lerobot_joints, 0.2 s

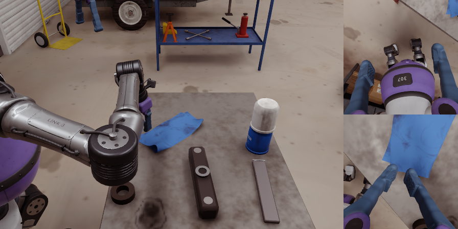R joints 72 72 -73 122 -103 87 50, 430 -339 74, 18 -1 -98, -1 -100 0, 14. L joints 129 -3 -98 65 -50 98 -112, 440 -64 347, 0 0 -100, 0 -100 0, 100. Torso joints 158. Camera -49 -945 658, 58 58 -58, 71 -71 0
{"right_j1.pos": 72.4, "right_j2.pos": 71.5, "right_j3.pos": -72.9, "right_j4.pos": 121.7, "right_j5.pos": -102.5, "right_j6.pos": 86.7, "right_j7.pos": 49.7, "right_grip.pos": 14, "left_j1.pos": 129.2, "left_j2.pos": -3.3, "left_j3.pos": -98.4, "left_j4.pos": 64.6, "left_j5.pos": -50.2, "left_j6.pos": 97.9, "left_j7.pos": -112.3, "left_grip.pos": 100, "t1.pos": 157.7}

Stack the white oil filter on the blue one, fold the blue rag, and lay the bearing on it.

{"right_j1.pos": 70.4, "right_j2.pos": 71.5, "right_j3.pos": -73.8, "right_j4.pos": 121.1, "right_j5.pos": -104.0, "right_j6.pos": 84.4, "right_j7.pos": 49.0, "right_grip.pos": 14, "left_j1.pos": 129.2, "left_j2.pos": -3.3, "left_j3.pos": -98.4, "left_j4.pos": 64.5, "left_j5.pos": -50.2, "left_j6.pos": 97.9, "left_j7.pos": -112.3, "left_grip.pos": 100, "t1.pos": 157.6}
